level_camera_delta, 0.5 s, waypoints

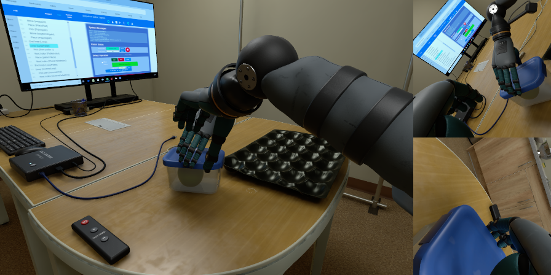R -33 283 654, -38 92 6, -19 -1 -98, 96, tips 14 -18 121, 21 113 120, 5 112 124, -13 103 122, -28 102 104. L -10 157 415, -31 91 29, 25 37 -90, 90, tips 15 6 124, 21 -99 125, 4 -100 125, -13 -100 122, -27 -99 105. Camera 1132, 0 33 94, 100 0 0

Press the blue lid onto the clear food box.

R499512505501495500500t500498499i500502499m500501500r500502500l500502499 L500500500500500500499t500500500m500500500r500499500l500499500
